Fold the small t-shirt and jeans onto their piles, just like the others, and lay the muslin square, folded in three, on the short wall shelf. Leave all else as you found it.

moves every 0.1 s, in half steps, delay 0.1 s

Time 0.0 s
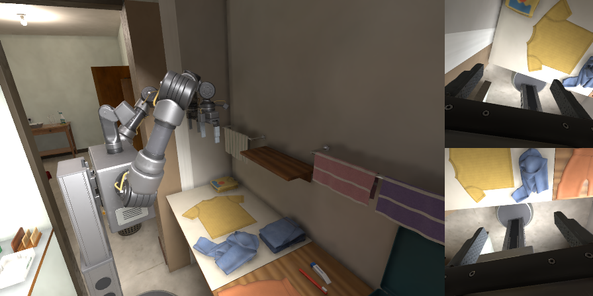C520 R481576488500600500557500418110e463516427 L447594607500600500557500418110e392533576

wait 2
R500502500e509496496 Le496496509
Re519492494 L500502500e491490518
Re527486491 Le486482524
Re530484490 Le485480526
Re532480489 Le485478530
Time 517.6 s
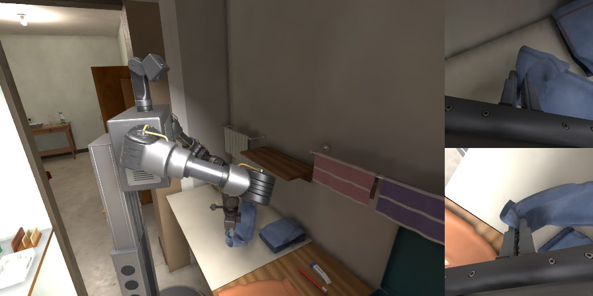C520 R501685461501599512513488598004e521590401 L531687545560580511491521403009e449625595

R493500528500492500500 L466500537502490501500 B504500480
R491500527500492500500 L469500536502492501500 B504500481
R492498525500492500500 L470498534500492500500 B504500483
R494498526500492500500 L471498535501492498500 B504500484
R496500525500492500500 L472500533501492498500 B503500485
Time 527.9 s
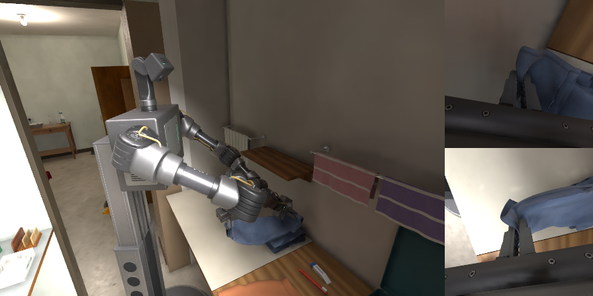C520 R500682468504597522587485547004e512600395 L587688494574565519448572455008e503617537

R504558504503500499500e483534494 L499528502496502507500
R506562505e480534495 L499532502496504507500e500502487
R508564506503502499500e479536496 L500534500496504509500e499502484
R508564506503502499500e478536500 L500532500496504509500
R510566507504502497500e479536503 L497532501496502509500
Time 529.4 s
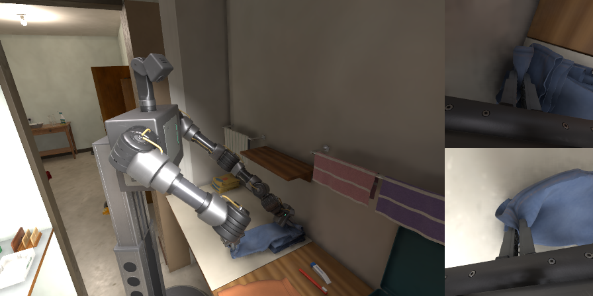C520 R504715471506596527587482546004e501618397 L587704495564576510436561453008e501619528

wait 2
L501504503501500503506
L501502503501500503514
L503496504499500502506
L503492504
L500490504499500502495
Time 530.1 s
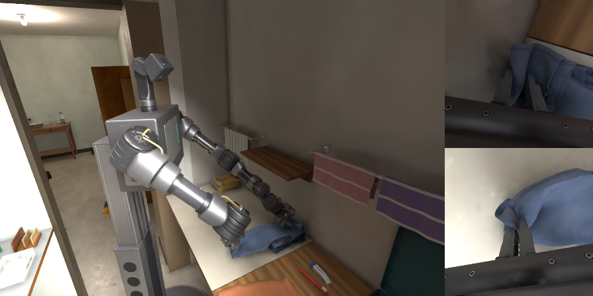C520 R504716471506596526587482546004e501618397 L587703495564576511436560453019e502619530

L502488505500500500504
L506490505500500500500
L511496505499500502497
L518498509498500504500
L520498510498502504500
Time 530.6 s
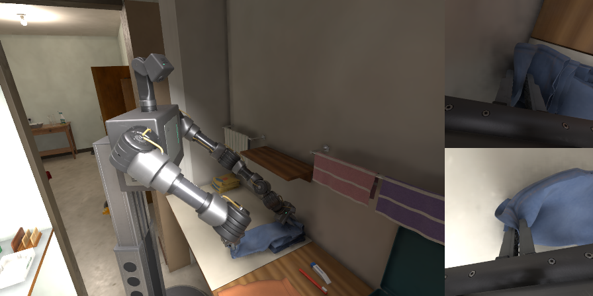C520 R504715471506596526587482546004e501618397 L589702496563577510435559452019e503617530

L522498509498502504509
L521498508498502504500
L516496508498500504500
L509494504
L501490503500500500500
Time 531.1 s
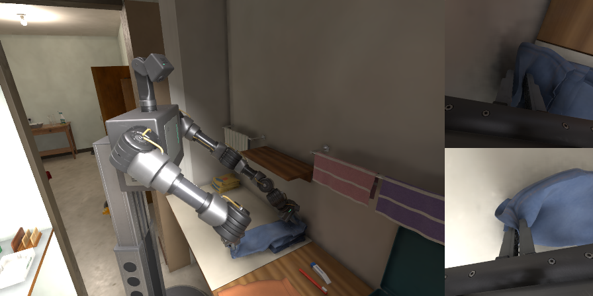C520 R504715471506596526587482546004e501618397 L593701498561579508433556452018e504614526

L496486500502500496500
L492480498504498493500
L488476496504498491500
L488476496504498491500
L490482497504498493500
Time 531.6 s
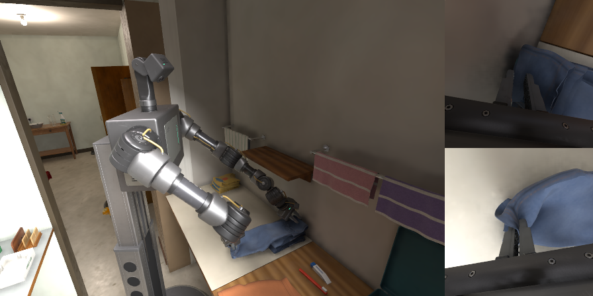C520 R504715471506596526587482546004e501618397 L591696498564576511436561453018e504615534

L496490496
L498496499
hold
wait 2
R498498499 L492498498500500500505
R496496500501500498500 L482498496500498500504
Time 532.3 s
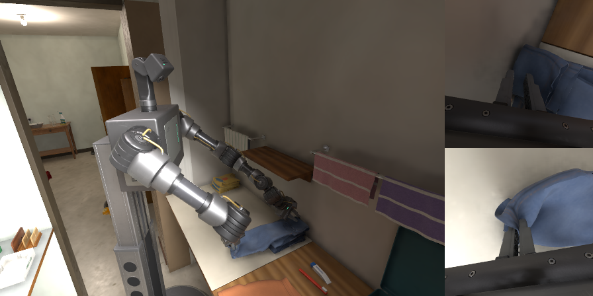C520 R504715471506596526587482546004e501618397 L591695498566575512438562453018e504616536

R496494500 L472498493498498499500
R494494499501500498500 L466498492498498499503e495506524
R495494497502502496500 L462498492498498499500
R495492497502502496500 L456496489498496499506
R493492496502502496500 L452496489496496500500
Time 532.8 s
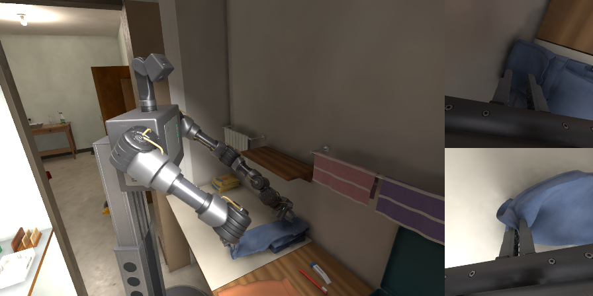C520 R503714471508596527587480545004e501618395 L583694496566574512439562451028e502618542

R493490496502502496500 L450496488496496500500
R490492497502502496500 L452496494
R492492498502500496500 L451498496498496499500
R493492496502500496500 L452496498496496498500
R494492495502500496500 L452496498496494500505
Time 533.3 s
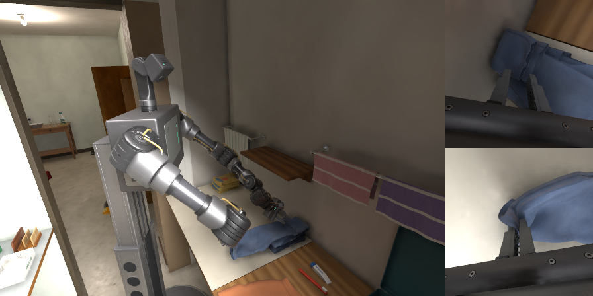C520 R501712470511595529587476544004e500618392 L571693494566574512441561448028e498622549

R494494495 L451496505495494502500
R493494496501502498500 L447496512495494502500
R492494498501502498500 L441496524494494504497
R492494498 L435496537493492505500
R490494497501500498500 L430496546491490509500
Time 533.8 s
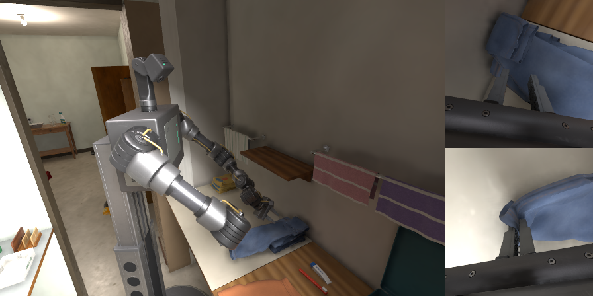C520 R499710469513595529586474543004e500618390 L558692497564576512442557442030e491626558

R490494497 L428496551490490511500
R490494497501500498500 L430498550490490511500
R493494496501500498500 L432498551490490511500
R493494496 L438498547491492509500e434522543
R495494497501500498500 L444498546493492510500e433522536
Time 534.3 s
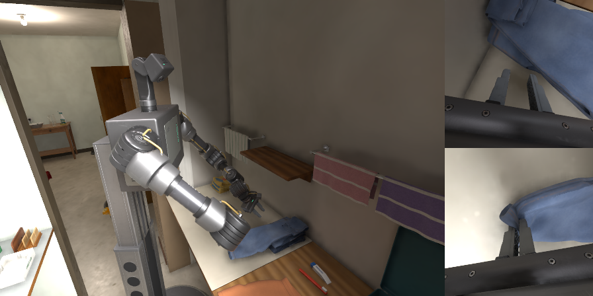C520 R497709468515594530586473543004e499618389 L541691509556582510443547433030e474632572

R496496498 L455496536494494508500e441520524
R497498496 L468496529495494506500e448520514
L483498516e470512507
L493500505
hold
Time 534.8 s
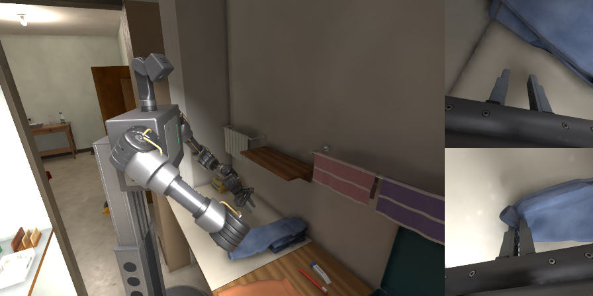C520 R496708468515594530586472543004e499618388 L532690516551585508444541428030e464636576

hold
hold
hold
R499498497503502499500 B500500502
L498500504 B500500504
L497500505500498500500 B500500506
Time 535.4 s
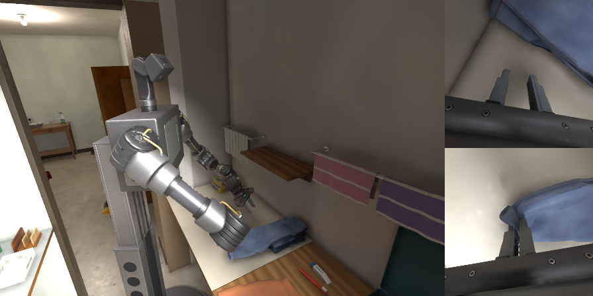C520 R497708468516594531586472542004e499618387 L532691516551585509444541428030e464636576

R499500497 L496500509 B500500508
R499500493500502500500e503496499 L497500510500498500500 B500500510
R498500490500504500500 L496500512500498500500 B500500513
R499500488500504500500 L496498509 B500500514
R498500486500504500500 L496498509500498500500 B500500516
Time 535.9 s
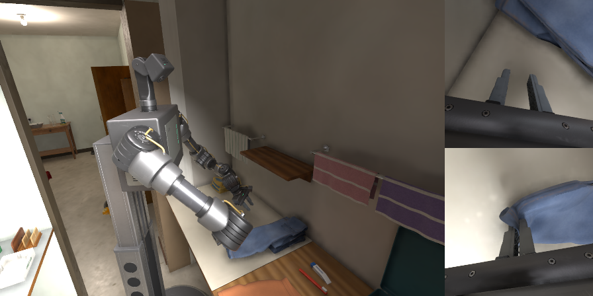C520 R497708469515594531585472544004e503618390 L530691523551585511448541425030e458636579

R499500484500506500500 L496498507 B500500517
R500498482500506500500 L497500505500498500500 B500500519
R499500479500506500500 L496500504 B500500520
R500500478500508500500 L496500504500498500500 B500500522
R498500477500508500500 L496500507 B500500523
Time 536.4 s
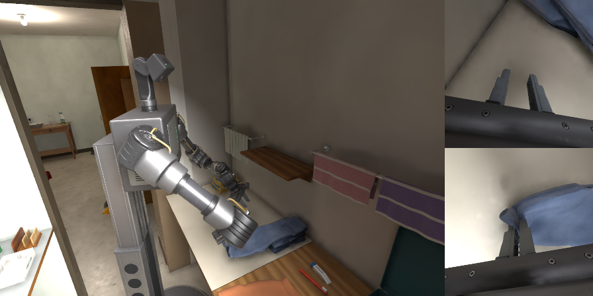C520 R497708471514594531584472546004e507618392 L525690532550585515454541422030e450636583

R499498475500508500500 L497500505500498500500 B500500524
R498500472500508500500 L497500505 B500500524
R498500472500510500500 B500500525
R499500470500510500500 L498500504 B500500525
R499498470500510500500 B500500526
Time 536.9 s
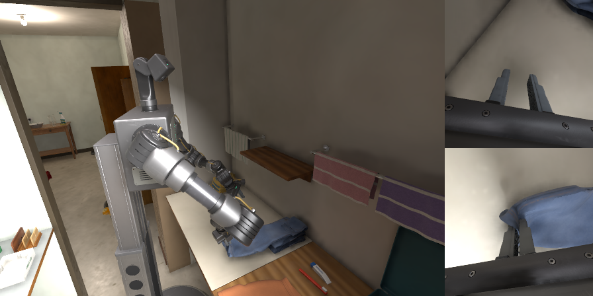C520 R497708472514594531584472546004e512618394 L519691542548585520462541417030e439636587

R500500469501510498500 B500500526
R500500469501510498500e496496473 B500500526
R500500469500510500500 B500500525
R500498469500510500500 B500500525
R500500469500512500500 B500500524
